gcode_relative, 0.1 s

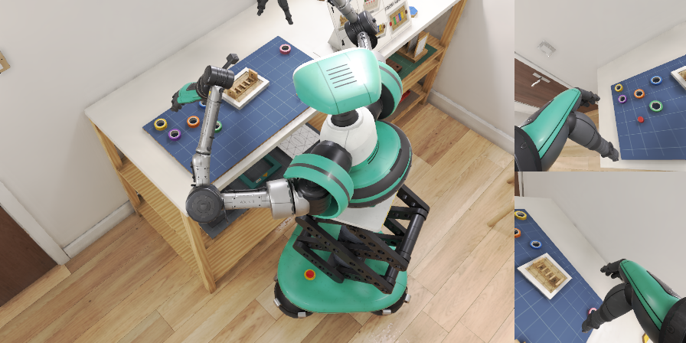R 493 -332 1080, 0 0 -100, 100 0 0, 96, tips 15 -12 123, 21 106 124, 4 106 125, -13 107 122, -28 104 102. L 511 136 1061, 0 0 -100, -100 0 0, 96, tips 15 12 123, 21 -106 124, 4 -106 125, -13 -107 122, -28 -104 102. Base. Camera -110 850 2105, 28 -48 -83, -88 -48 -2

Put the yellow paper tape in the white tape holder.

T1 M100 (index) -1.0 0.0 0.0
T1 M100 (middle) 0.0 -8.0 0.0
T1 M100 (ring) 0.0 -2.0 0.0
